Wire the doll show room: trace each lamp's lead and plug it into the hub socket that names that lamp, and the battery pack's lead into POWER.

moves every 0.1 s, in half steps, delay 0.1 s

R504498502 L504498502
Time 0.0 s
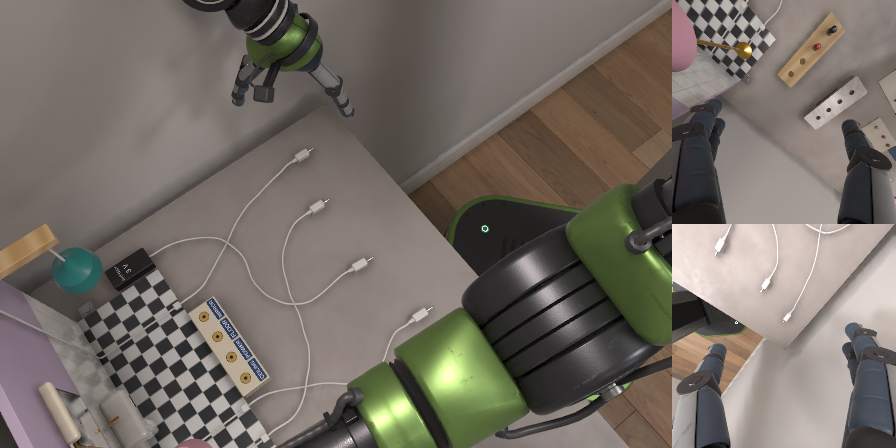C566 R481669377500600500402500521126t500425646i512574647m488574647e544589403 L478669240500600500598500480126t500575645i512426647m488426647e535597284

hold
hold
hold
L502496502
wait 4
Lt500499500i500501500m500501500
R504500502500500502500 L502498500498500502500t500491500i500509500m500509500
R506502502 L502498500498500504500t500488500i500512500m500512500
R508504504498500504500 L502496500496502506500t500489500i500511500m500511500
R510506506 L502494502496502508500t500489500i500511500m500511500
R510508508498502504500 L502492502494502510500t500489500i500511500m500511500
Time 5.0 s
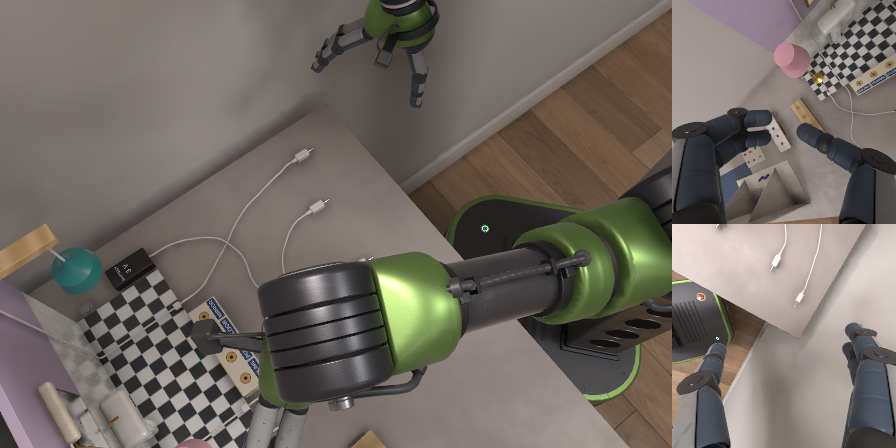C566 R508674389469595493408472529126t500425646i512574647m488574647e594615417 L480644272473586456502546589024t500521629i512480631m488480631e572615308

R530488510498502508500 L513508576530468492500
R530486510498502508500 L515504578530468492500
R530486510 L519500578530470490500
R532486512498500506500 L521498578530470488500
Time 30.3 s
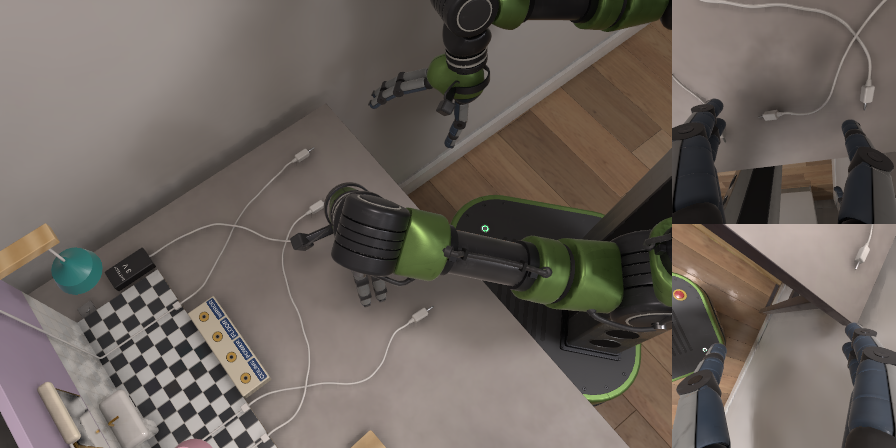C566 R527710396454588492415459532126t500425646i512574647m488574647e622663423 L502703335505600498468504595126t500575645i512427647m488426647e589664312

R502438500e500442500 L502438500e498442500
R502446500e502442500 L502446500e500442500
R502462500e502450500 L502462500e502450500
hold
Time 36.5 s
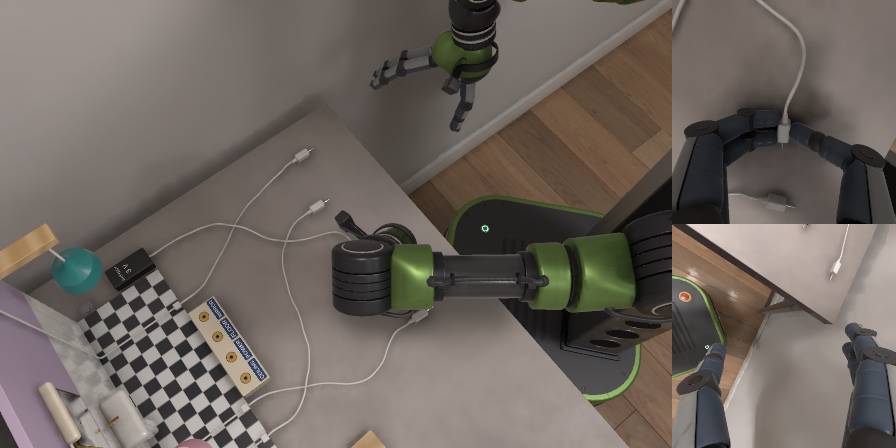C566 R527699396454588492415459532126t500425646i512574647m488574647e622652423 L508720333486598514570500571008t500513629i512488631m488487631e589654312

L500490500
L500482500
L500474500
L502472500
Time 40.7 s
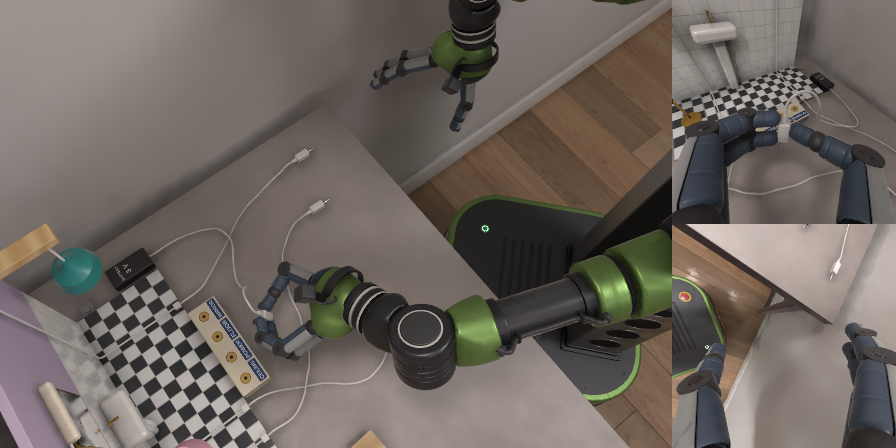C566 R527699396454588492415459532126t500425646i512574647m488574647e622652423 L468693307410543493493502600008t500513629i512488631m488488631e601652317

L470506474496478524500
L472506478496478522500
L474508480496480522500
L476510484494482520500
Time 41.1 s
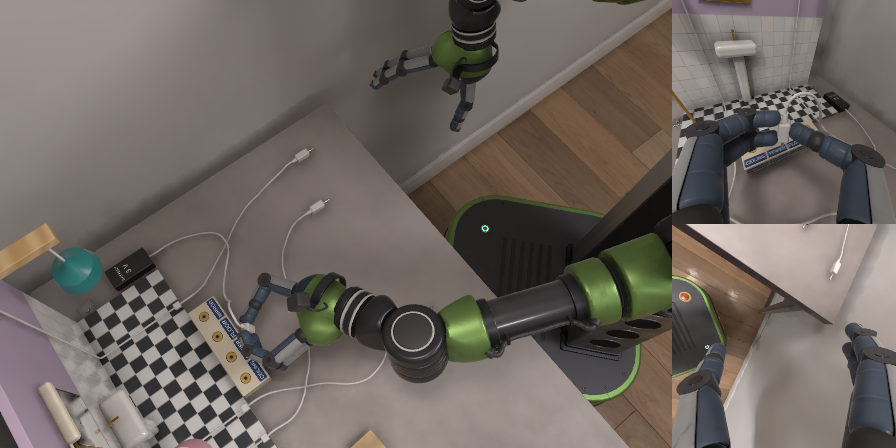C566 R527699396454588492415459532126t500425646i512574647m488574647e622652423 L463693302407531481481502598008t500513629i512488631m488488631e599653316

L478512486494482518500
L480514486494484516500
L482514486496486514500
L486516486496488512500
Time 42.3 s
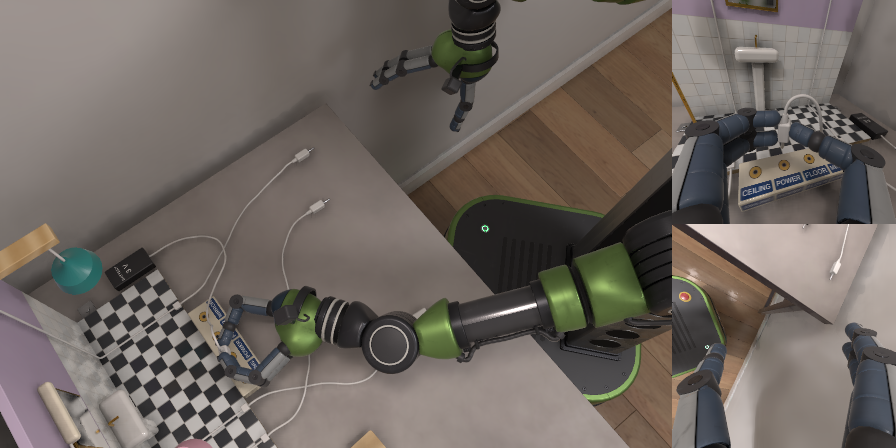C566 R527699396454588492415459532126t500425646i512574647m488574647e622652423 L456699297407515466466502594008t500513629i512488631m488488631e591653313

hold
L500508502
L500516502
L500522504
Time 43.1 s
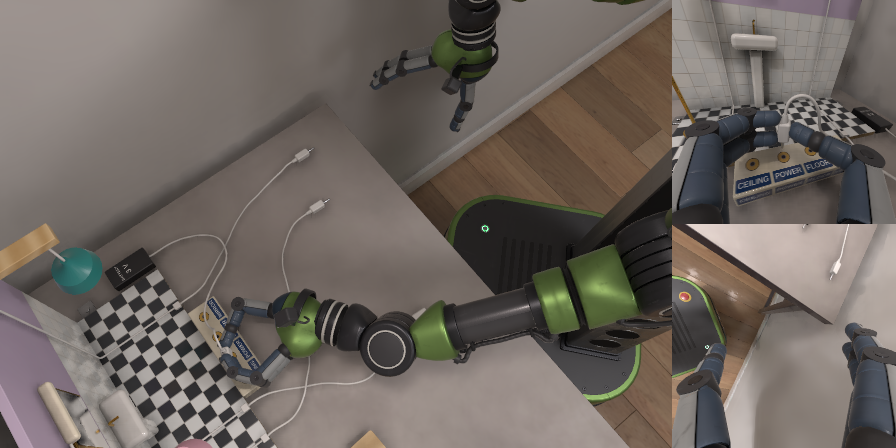C566 R527699396454588492415459532126t500425646i512574647m488574647e622652423 L455704297407515466466502594008t500513629i512488631m488488631e588654313

L500522504
L498516504
hold
hold
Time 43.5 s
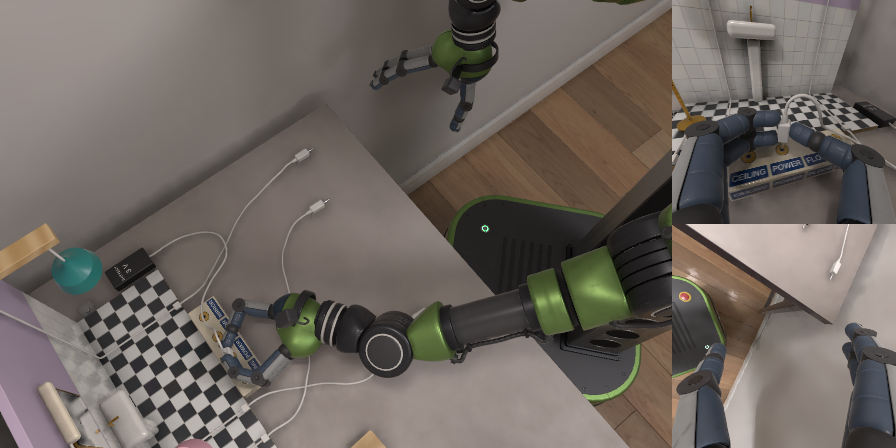C566 R527699396454588492415459532126t500425646i512574647m488574647e622652423 L455707298407515466466502594008t500513629i512488631m488488631e586654312

L502498500
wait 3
L500500500
L500504498
L500506498
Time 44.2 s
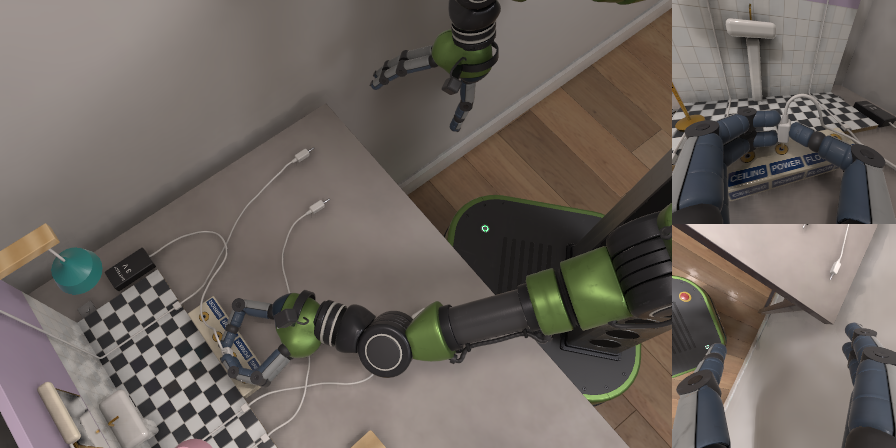C566 R527699396454588492415459532126t500425646i512574647m488574647e622652423 L455707298407515466466502594008t500513629i512488631m488488631e586654312

L502508500
L502508500
L504508502
hold
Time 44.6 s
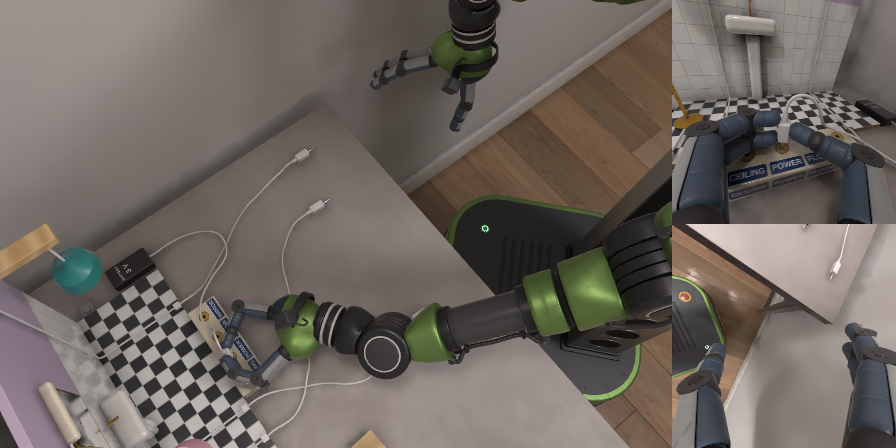C566 R527699396454588492415459532126t500425646i512574647m488574647e622652423 L455709298407515466466502594008t500513629i512488631m488488631e585654312

L502502500
hold
hold
L502504500
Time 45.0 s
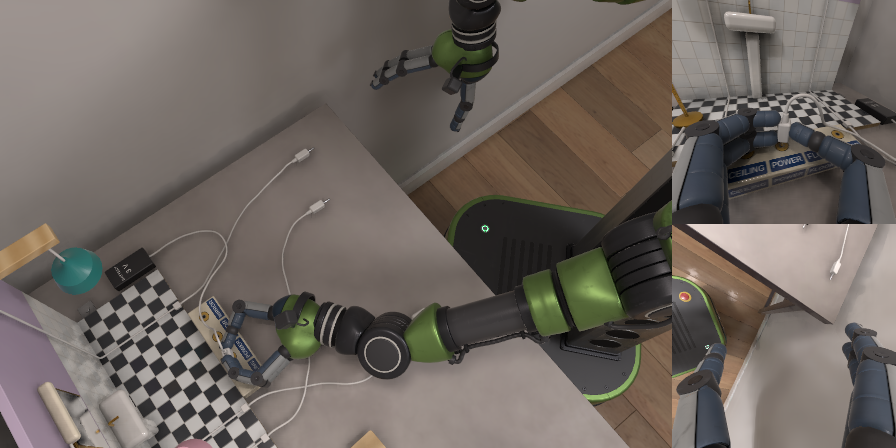C566 R527699396454588492415459532126t500425646i512574647m488574647e622652423 L455709298407515467466502594008t500513629i512488631m488488631e584654312

L504506498
L502508498
L502508498
hold
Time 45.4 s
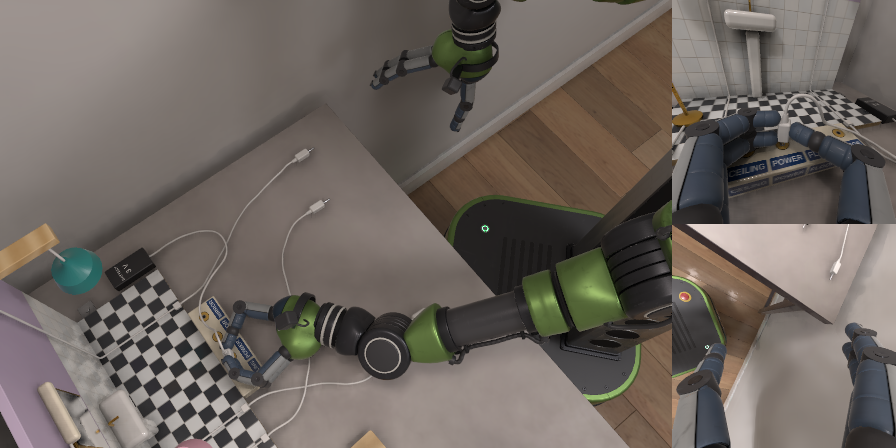C566 R527699396454588492415459532126t500425646i512574647m488574647e622652423 L455710298407515467466502594008t500513629i512488631m488488631e584654312

hold
hold
hold
Lt500499500i500502499m500502500
L502502500t500501500i500501500m500501500
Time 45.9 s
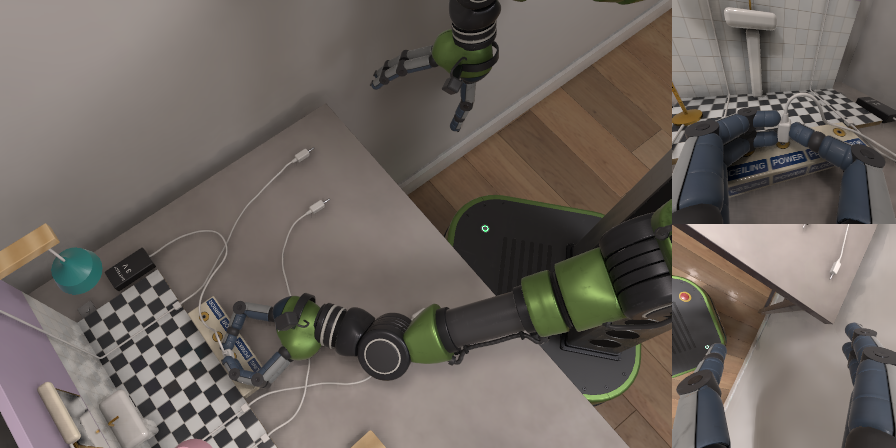C566 R528699396454588492415459532126t500425646i512574647m488574647e622652423 L455710298407515466466502594008t500513629i512488631m488488631e584654312

L502502502498502496500t500502500i500498500m500498500
L500500502496502492500t500503500i500497500m500497500
L498498502492504486500t500503500i500496500m500495500
L500496502490506482500t500504500i500495500m500495500
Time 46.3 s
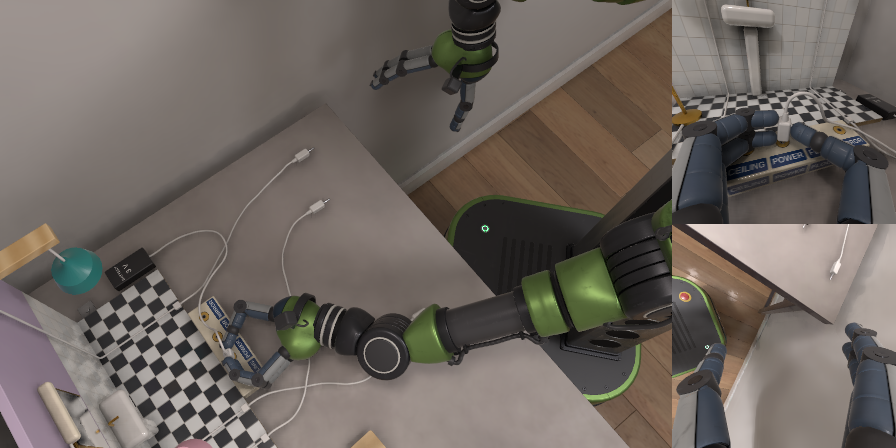C566 R527699396454588492415459532126t500425646i512574647m488574647e622652423 L455711298407517467467504594012t500515629i512486631m488486631e584654312

L500496502488508480500m500495500
L500496500486508478500i500498500m500498500
L500496500486510476500
L500494500484510474500
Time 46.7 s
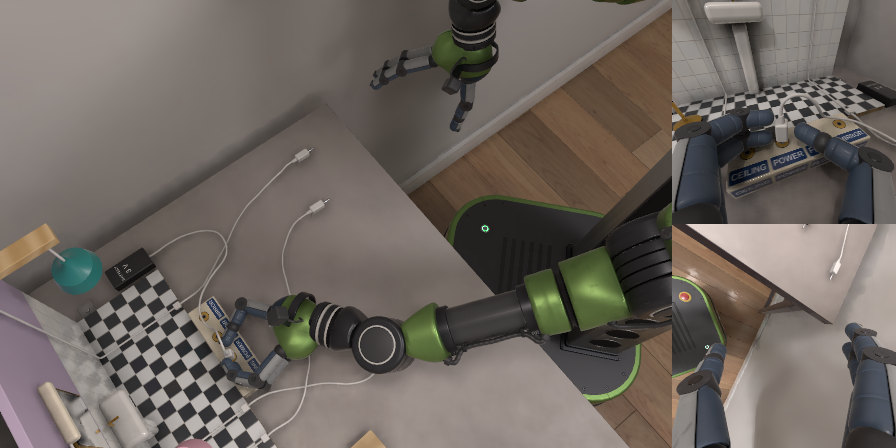C566 R527699396454588492415459532126t500425646i512574647m488574647e622652423 L454711298408525469472514595020t500519630i512482631m488481631e586654312

L500496500484510472500
L500496500484510472500
L500496500484510472500
L500494500484508472500
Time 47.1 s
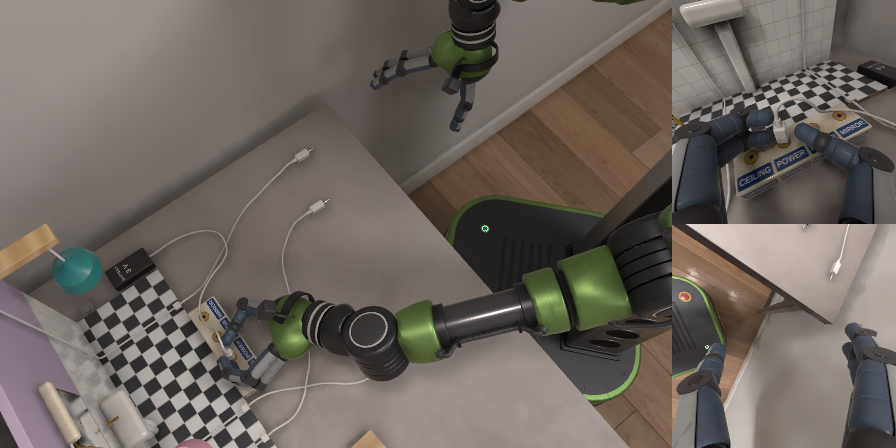C566 R527699396454588492415459532126t500425646i512574647m488574647e622652423 L454710299411536472481525595020t500519630i512482631m488482631e586654313

L498496500486508474500
L498496500486508476500
L500496500488506480500
L502498500490506484500
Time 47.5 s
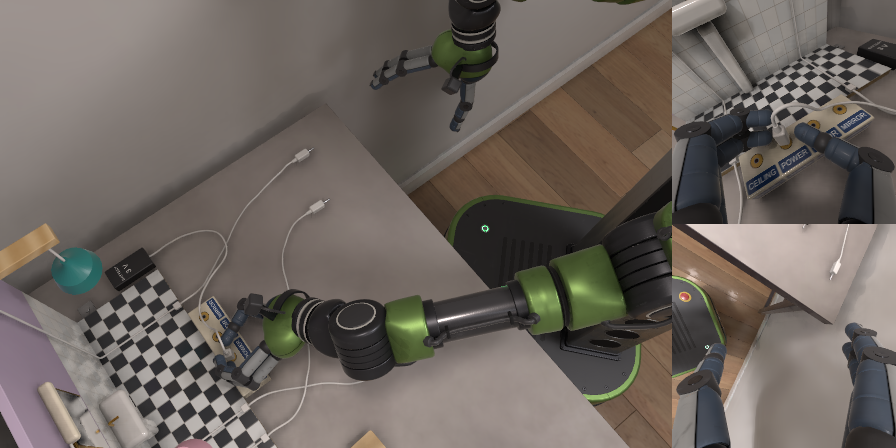C566 R527699396454588492415459532126t500425646i512574647m488574647e622652423 L454710299415546473489535593020t500519630i512482631m488482631e585654312

hold
L502498500
hold
hold
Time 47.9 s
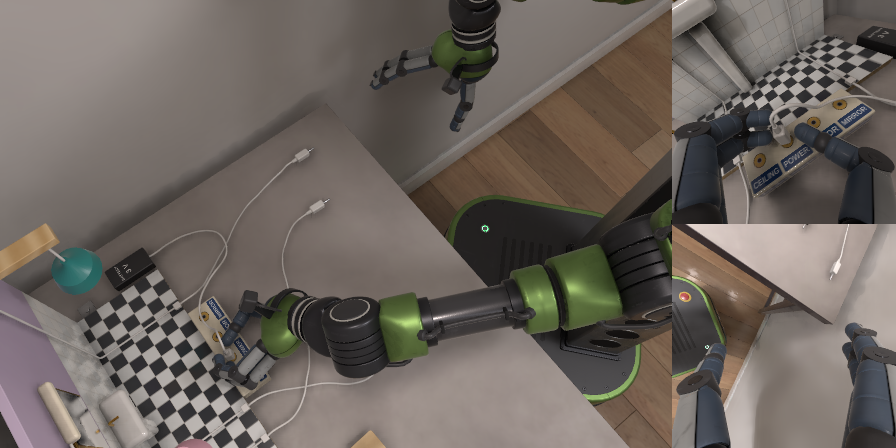C566 R527699396454588492415459532126t500425646i512574647m488574647e622652423 L454710299417549473493539592020t500519630i512482631m488482631e584654312

hold
L500494500
L500492500
hold
hold
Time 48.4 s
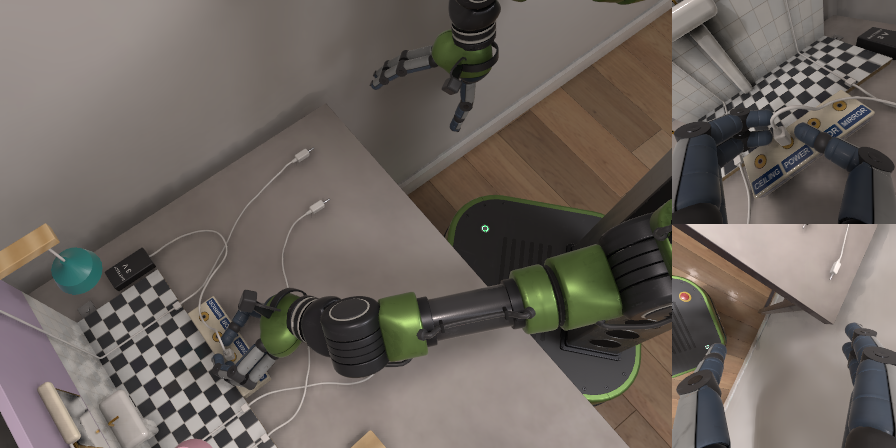C566 R527699396454588492415459532126t500425646i512574647m488574647e622652423 L454710299417549473493539592020t500519630i512482631m488482631e584654312

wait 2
Lt500495500i500505500m500505500
hold
Lt500495500i500505500m500505500
Lt500495500i500505500m500505500
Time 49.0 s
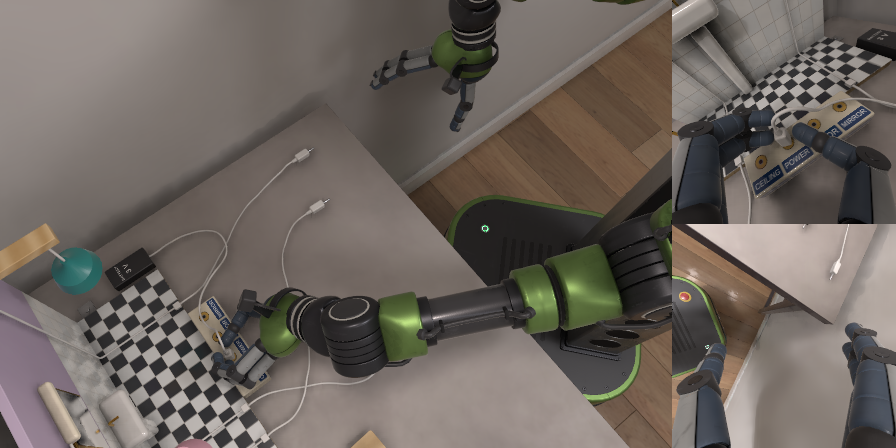C566 R527699396454588492415459532126t500425646i512574647m488574647e622652423 L454709299417549473493539592012t500515630i512486631m488485631e584654312

L502498500t500495500i500505500m500505500
Lt500495500i500505500m500500499
Lt500500499i500506500
Lt500501499i500506499
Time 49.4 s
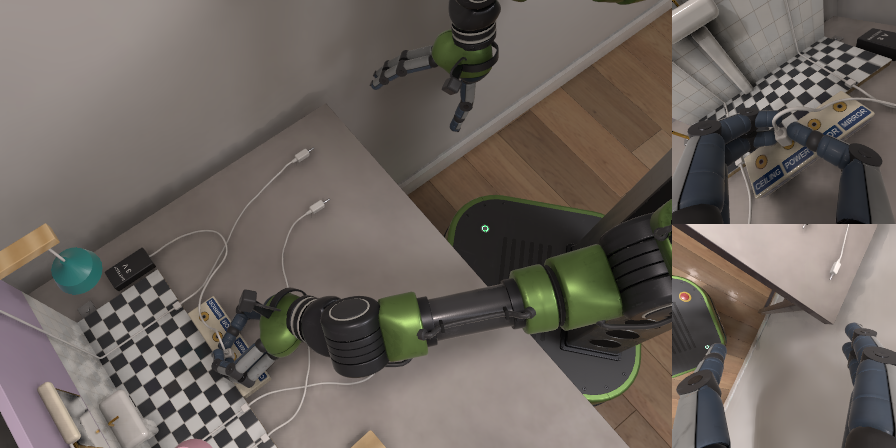C566 R527699396454588492415459532126t500425646i512574647m488574647e622652423 L454709299417549473493539592005t500511630i512491631m488487631e584654312

Lt500497499i500501499m500504499
Lt500494497i500501498m500506498
Lt500492496i500502497m500508497
Li500502498
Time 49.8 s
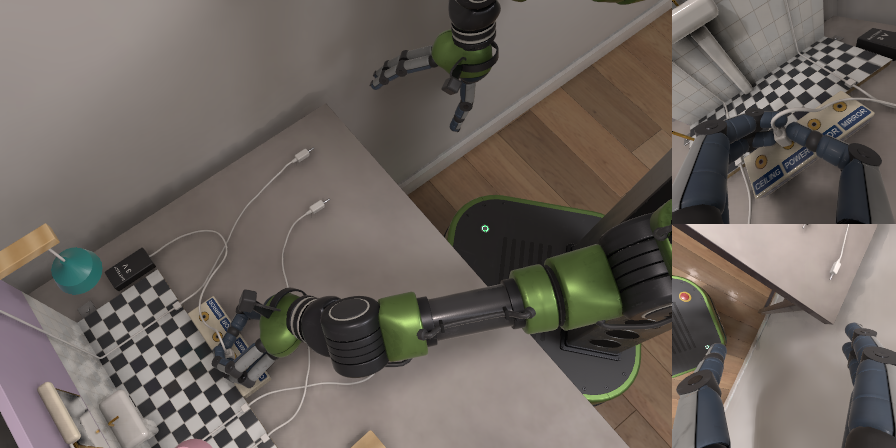C566 R527699396454588492415459532126t500425646i512574647m488574647e622652423 L454709299417549473493539592002t500509629i512494630m488487631e584654312

hold
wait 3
L502496500
hold
hold
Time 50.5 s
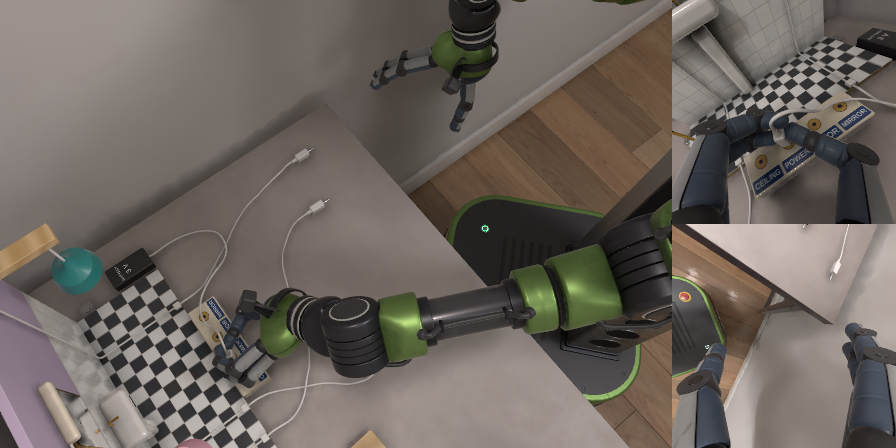C566 R527699396454588492415459532126t500425646i512574647m488574647e622652423 L454709299417549473493539592000t500509628i512496628m488487631e584654312

L502498500
L502500500
L502504500
hold
L502508502
L502510502
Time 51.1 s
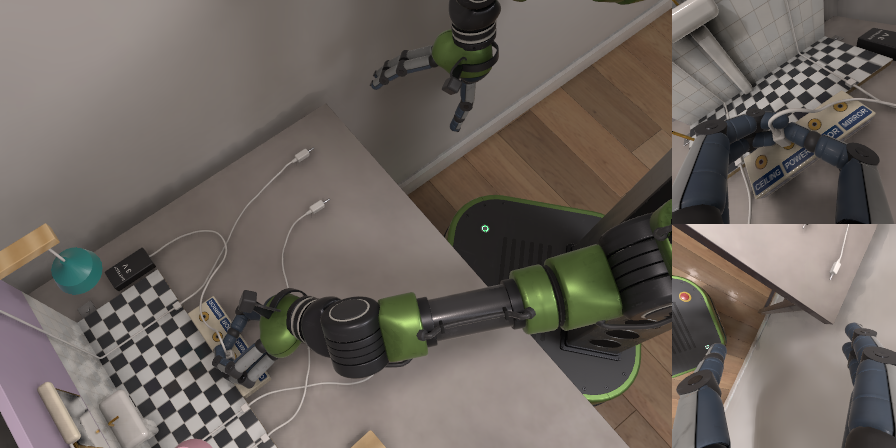C566 R528699396454588492415459532126t500425646i512574647m488574647e622652423 L454710298417549473493539592000t500508628i512496628m488487631e584654312

L502514502
L504514500
L504514500
hold
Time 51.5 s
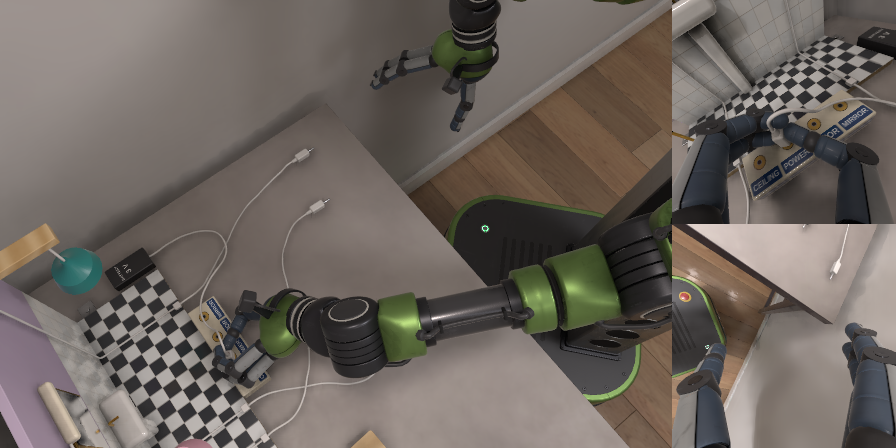C566 R528699396454588492415459532126t500425646i512574647m488574647e622652423 L453711299417549473493539592000t500507627i512496628m488487631e583654312

hold
hold
L504508502t500493496i500503498m500510495
L504508506t500492495i500504498m500512495
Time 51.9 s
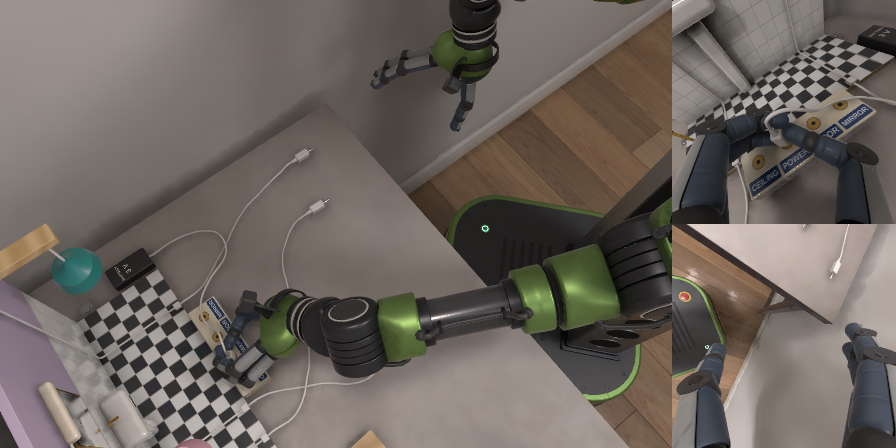C566 R528699396454588492415459532126t500425646i512574647m488574647e622652423 L453711299417549473493539592000t500507627i512496628m488486631e583654312

L504510506t500492495i500504498
L504512506
L504514504m500513494
L504514502t500493496
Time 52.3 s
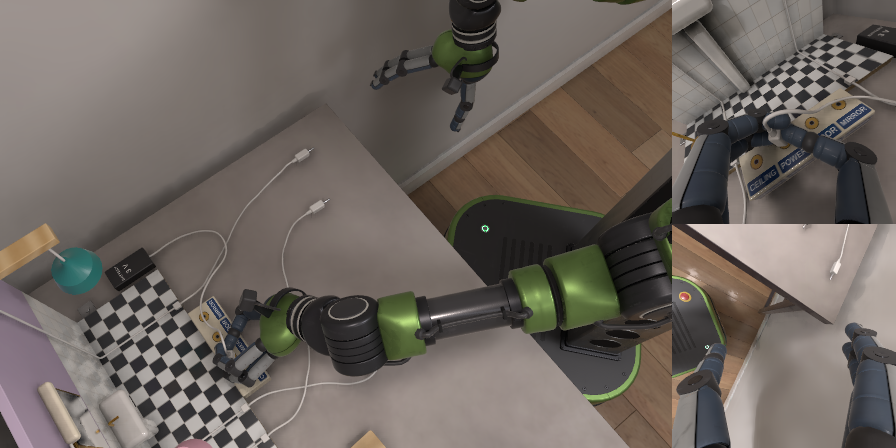C566 R528699396454588492415459532126t500425646i512574647m488574647e622652423 L453711299417549473493539592000t500505626i512497627m488485632e583654312

hold
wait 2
L504510502
L504512502
L504514502
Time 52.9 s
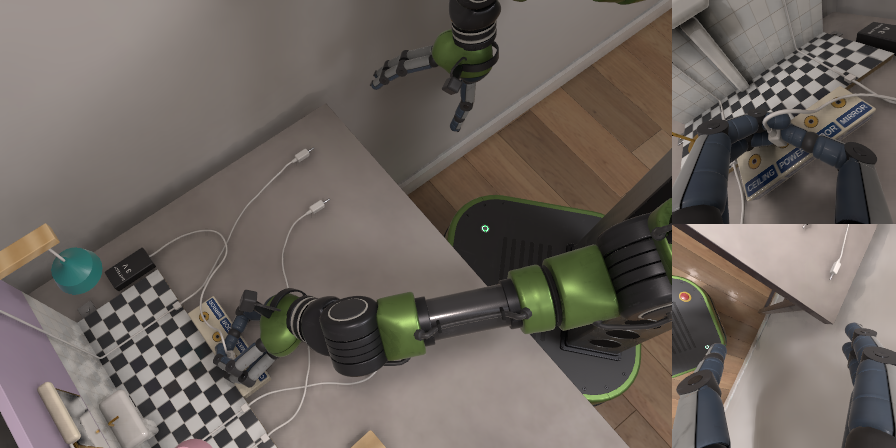C566 R528699396454588492415459532126t500425646i512574647m488574647e622652423 L453712299417549473493539592000t500505626i512497627m488485632e583654312

hold
hold
hold
L506506500t500495497i500502499m500513494
L506500500t500496498i500501500m500512495
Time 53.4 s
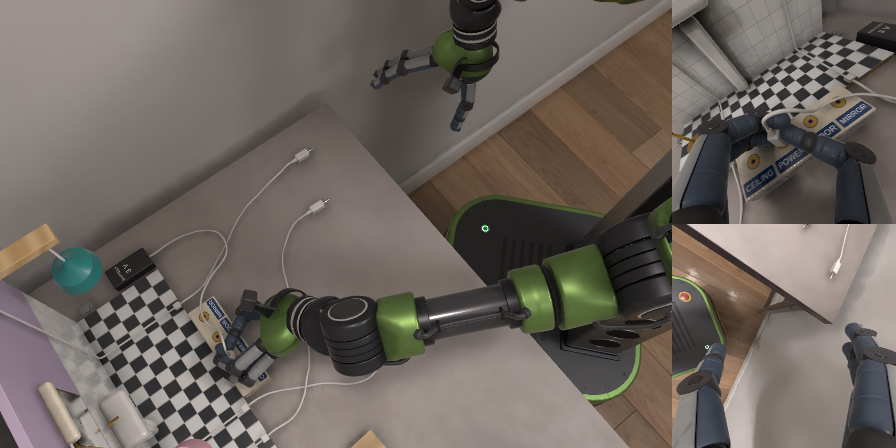C566 R528699396454588492415459532126t500425646i512574647m488574647e622652423 L453712299417549473493539592000t500505626i512497627m488485632e582654312

L504494500t500497499m500511495
L504492500t500497499i500500501m500510496
L502492502t500497499
L502492502t500497499
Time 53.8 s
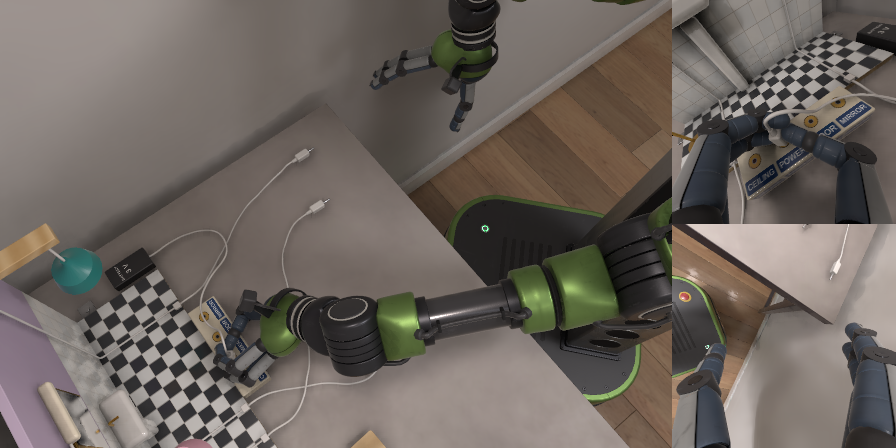C566 R527699396454588492415459532126t500425646i512574647m488574647e622653423 L453712299417550473493539592000t500506627i512497629m488485632e583654312

hold
L502494500500500500500
hold
hold
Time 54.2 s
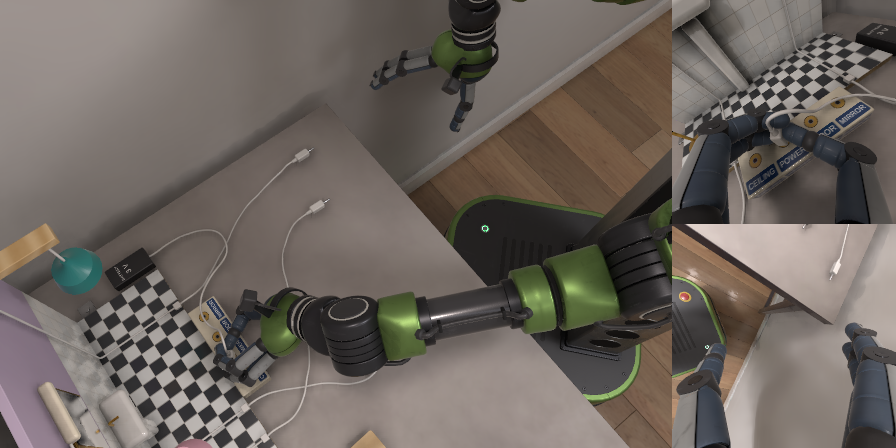C566 R527699396454588492415459532126t500425646i512574647m488574647e622652423 L454711299417550473493539592000t500506628i512497629m488486633e583654312

L500496500
L500498500t500501499i500496500m500505496
L504496500t500510501i500487502m500497498
L510494500t500516501i500485501m500492498
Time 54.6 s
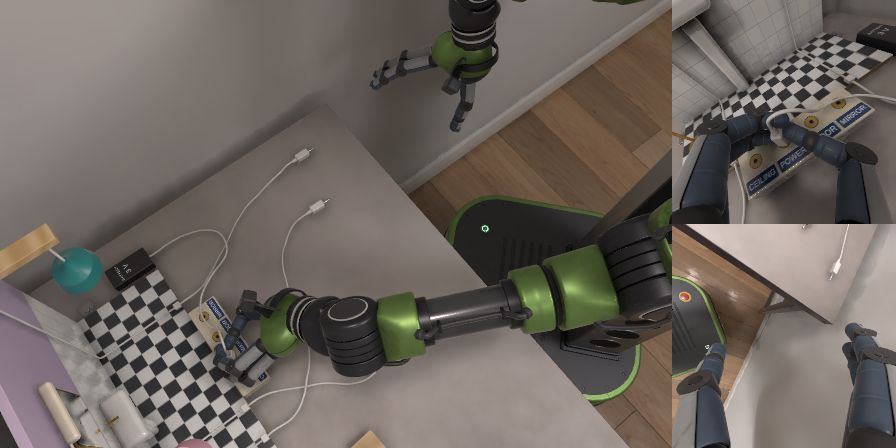C566 R527699396454588492415459532126t500425646i512574647m488574647e622652423 L453711299417549473493539592003t500509628i512493629m488486632e583654312

L520488504t500516502i500484502m500491499
L528486506t500510501
L536480510i500494500
L540478512t500501500m500499500
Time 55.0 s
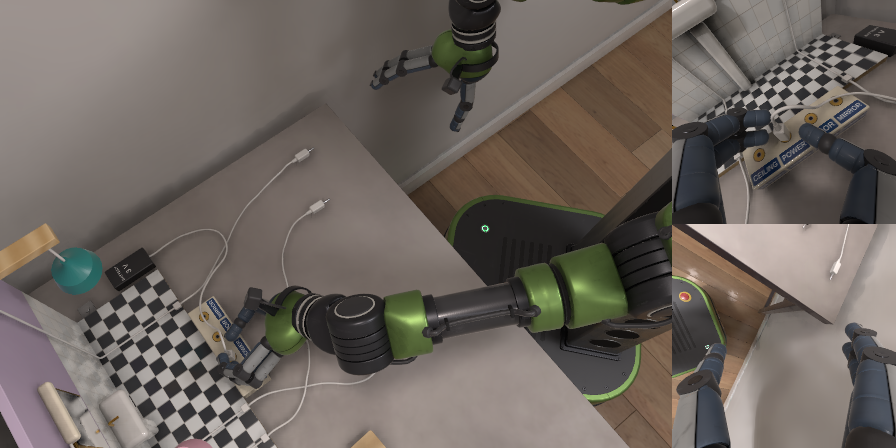C566 R527699396454588492415459532126t500425646i512574647m488574647e622652423 L457709300418550473493539592030t500524630i512478631m488477631e587654313

L544474517502498498500
L546472521
L546470527506494494500
L542470528506494492500
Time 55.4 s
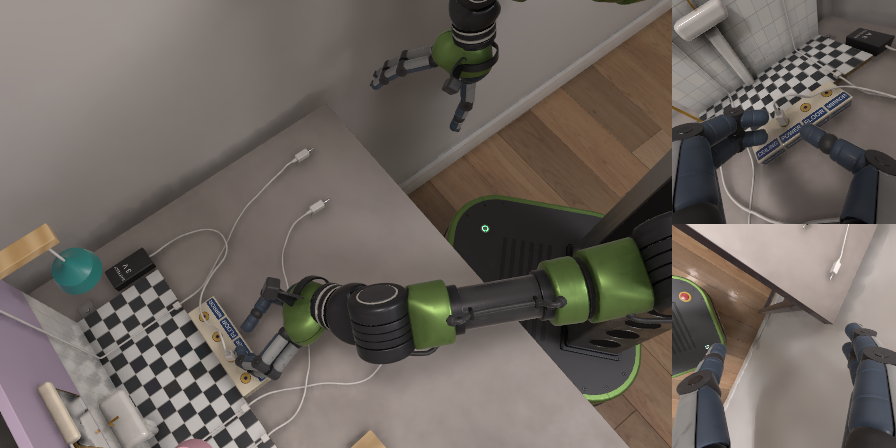C566 R527699396454588492415459532126t500425646i512574647m488574647e622652423 L463705303419551473493538592030t500524630i512477630m488477631e594653314

L532478522506494494500
hold
hold
hold
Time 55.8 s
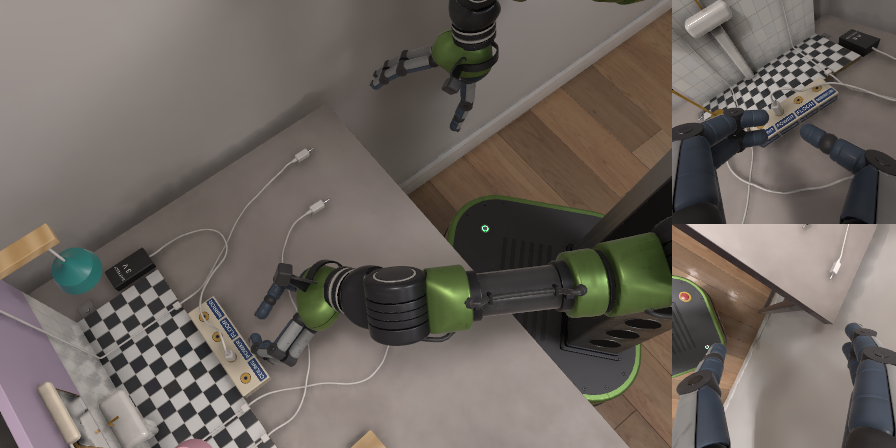C566 R527699396454588492415459532126t500425646i512574647m488574647e622652423 L467703306421554472491536593030t500524630i512477630m488477631e598653314

hold
L514488514504496496500t500496500i500504500m500504500
L526478528508492490500t500495500i500505500m500505500
L536468542512490486500t500495500m500505500
L541466548512488484500t500495497i500504498m500504498
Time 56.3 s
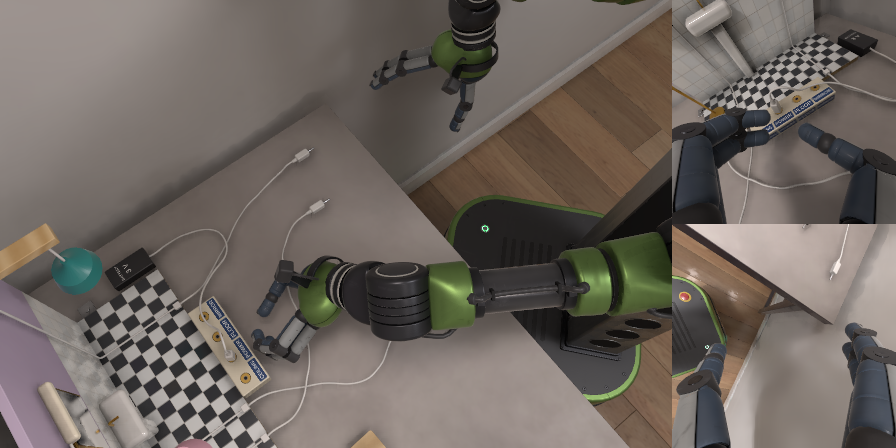C566 R527699396454588492415459532126t500425646i512574647m488574647e622652423 L469702307422556472491534593025t500522630i512480630m488480631e599653313

L541464554514486482500t500499500i500501500m500501500
L537464558516484482500
L533466562518482480500i500500501m500500501
L529468566518482480500
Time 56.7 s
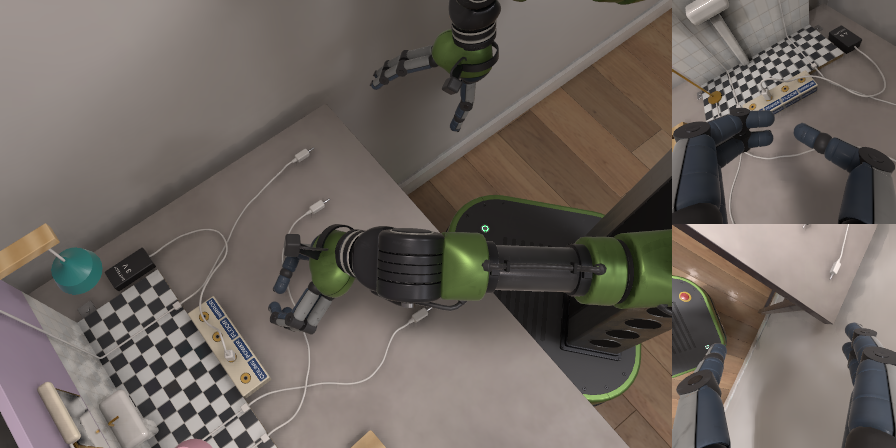C566 R528699396454588492415459532126t500425646i512574647m488574647e622652423 L475697315430565471487529595019t500519629i512482630m488482630e603652312

L527468568518482478500
L525468572518482476500
L523470576520482476500
L519470578520480476500
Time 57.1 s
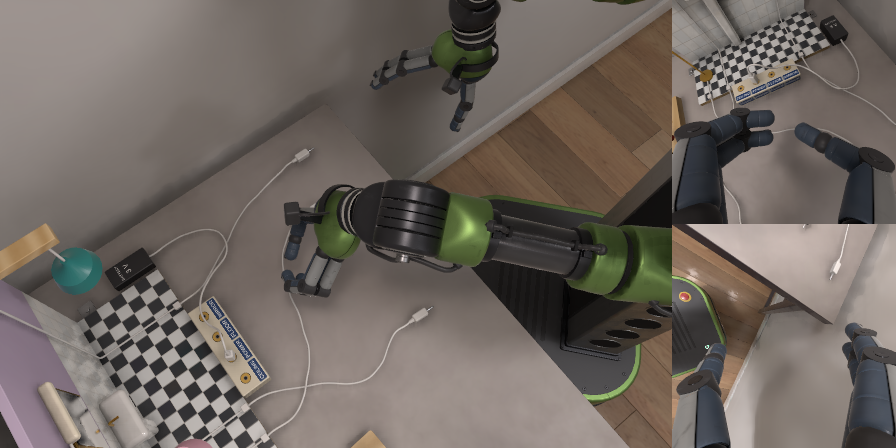C566 R527699396454588492415459532126t500425646i512574647m488574647e622652423 L480692327443577471479521596020t500519630i512482630m488482631e599653309

L517472582520480476500
L515472584520480476500
L513474584520480476500
L511474582522480476500
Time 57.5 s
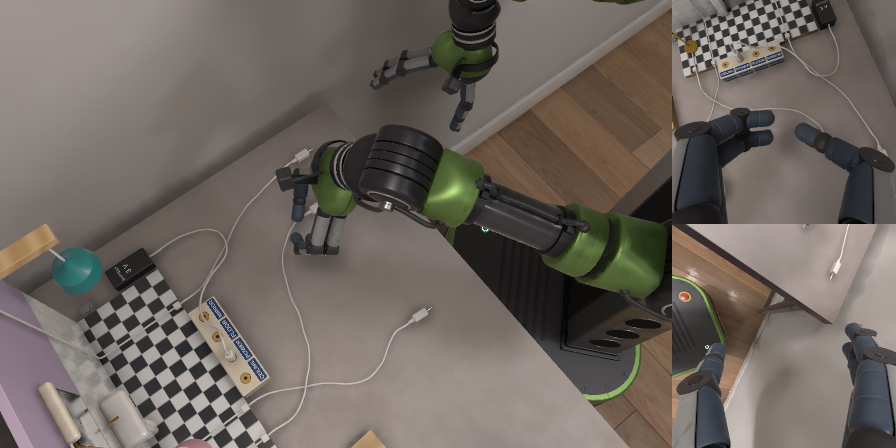C566 R527699396454588492415459532126t500425646i512574647m488574647e622652423 L482688338454585474472515595020t500519630i512482630m488482631e593653310

L507476578522480476500
L507478574522482476500
L503480574520482476500
L501482572520482476500
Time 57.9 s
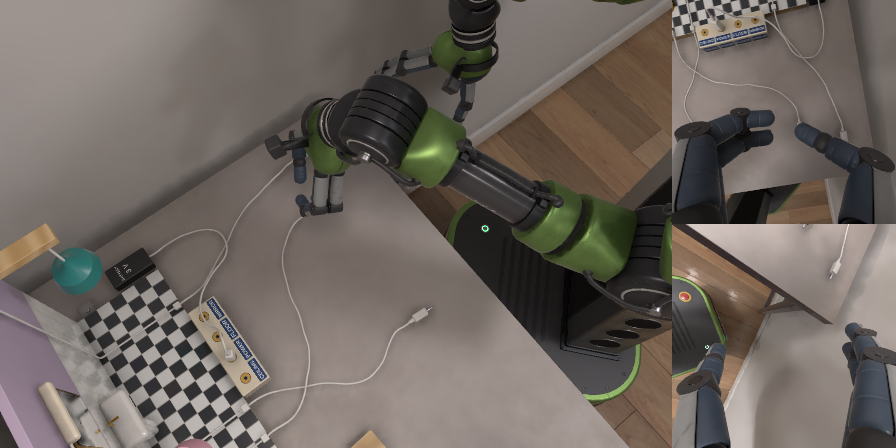C566 R527699396454588492415459532126t500425646i512574647m488574647e622652423 L484685352470594481463507592020t500519630i512482630m488482631e582654314

L497482572518482478500
L497484570518482478500
L495484568518484480500
L495486564518484480500
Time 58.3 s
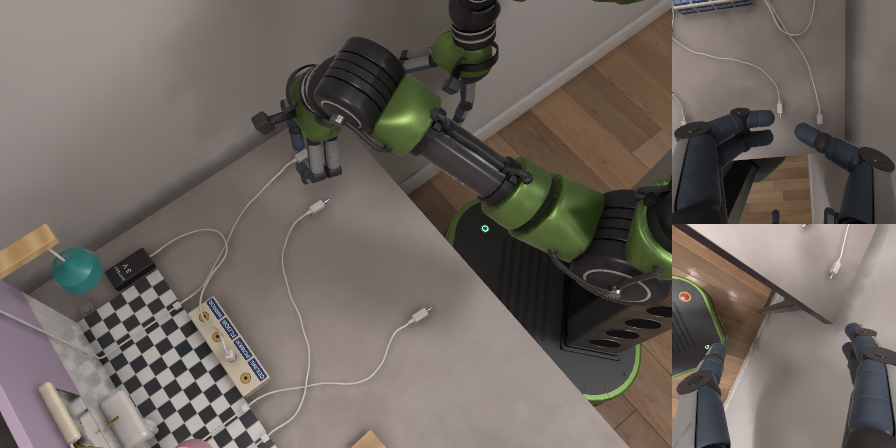C566 R527699396454588492415459532126t500425646i512574647m488574647e622652423 L483682364484598488454504589020t500519630i512482630m488482631e573653319

L495486558516486482500
L495488554514486484500
L495492550514488484500
L495494546512488486500
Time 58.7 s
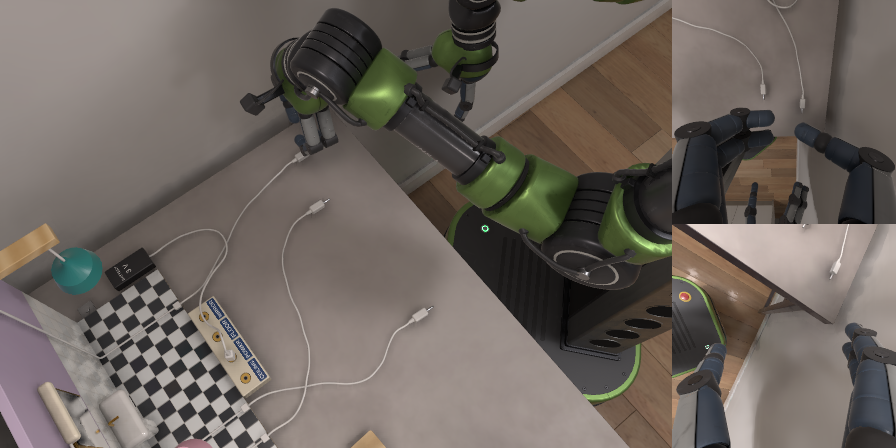C566 R527699396454588492415459532126t500425646i512574647m488574647e622652423 L483681372493600494448502586020t500519630i512482630m488482631e568651322

L494496542512490488500
L492494538510492490500
L496496526506494494500
hold
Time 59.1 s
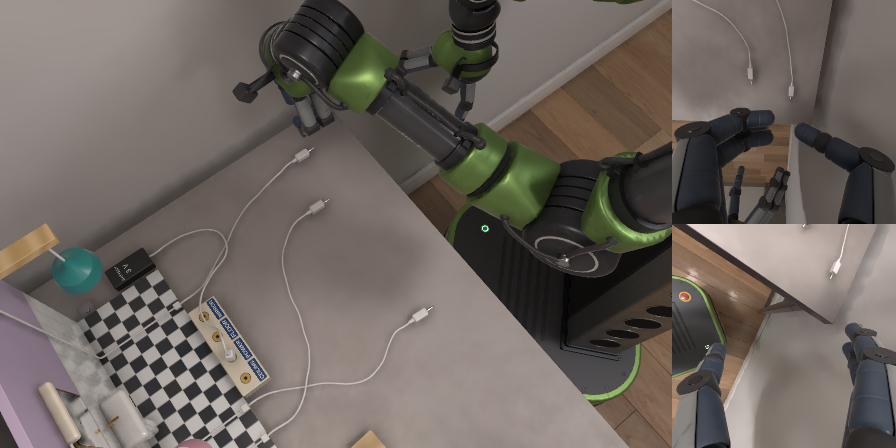C566 R527699396454588492415459532126t500425646i512574647m488574647e622652423 L482680380501600501443500582020t500519630i512482630m488482631e562650325

hold
hold
hold
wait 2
L500500498
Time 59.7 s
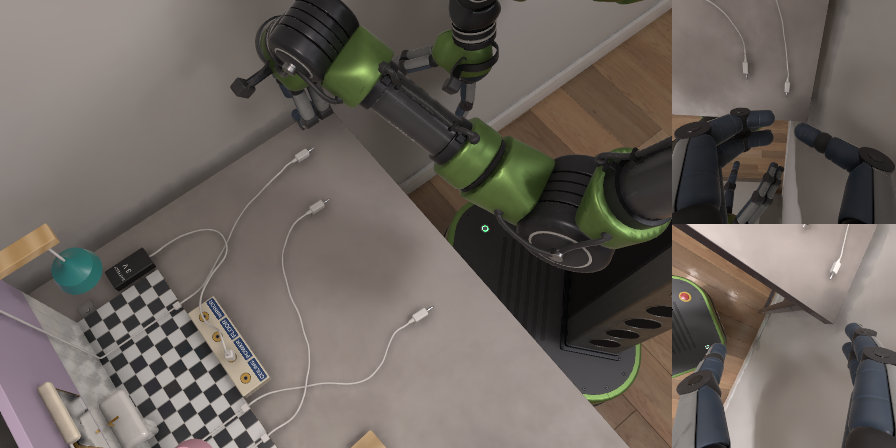C566 R527699396454588492415459532126t500425646i512574647m488574647e623652423 L481680381502600501442500582020t500519630i512482630m488482631e562650326

hold
hold
L502500498
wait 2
R502502500 L502502500
R502512500e500512500 L502512500e498512500
R502528500e500528500 L502528500e498528500
R502546500e500544500 L502546498e498544500
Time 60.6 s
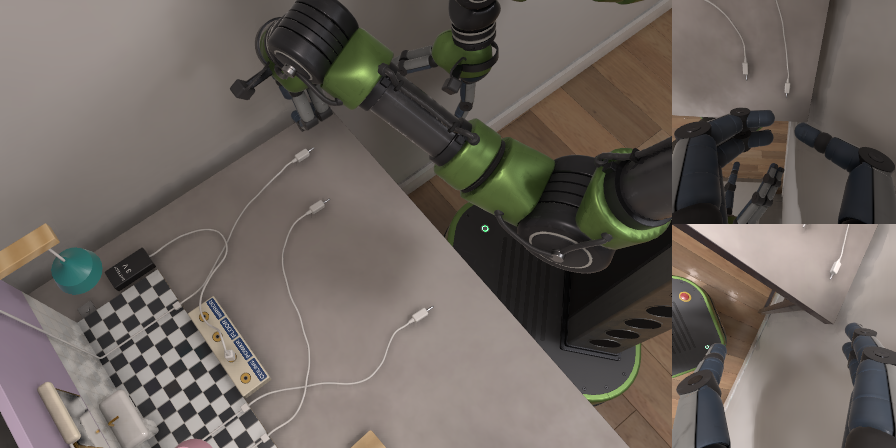C566 R528700396454588492415459532126t500425646i512574647m488574647e623654423 L481681381502600501442500582020t500519630i512482630m488482631e562651326

R502560500e500554500 L502560498e500554500
R500568500e500558500 L502568498e500558498
R502564500e500558500 L502564500e500558500
R502560498e500558500 L502560500e498558500
